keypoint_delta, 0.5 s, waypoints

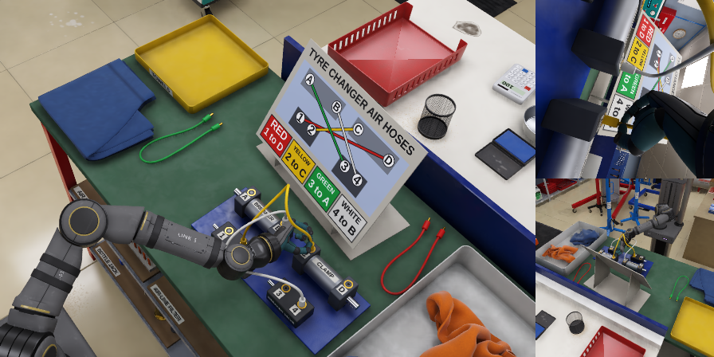R 151 1220 750, 88 47 -4, 14 -19 97, 0, tips 14 31 90, 16 46 92, 6 38 53. Base. Camera 1315, 3 80 61, 100 -4 0

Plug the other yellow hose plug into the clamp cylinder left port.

R499506500501500500501500500t502507497i502492496m500500500 B500500500
